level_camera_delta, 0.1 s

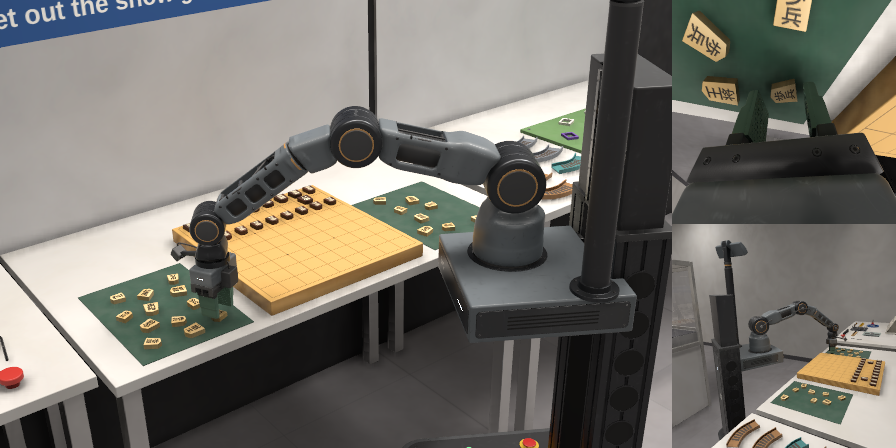R -272 937 1568, 0 100 0, 44 0 90, 43. Base. Camera 968, -1 44 90, 100 3 0

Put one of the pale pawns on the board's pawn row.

R499513501500500500479 B500500500
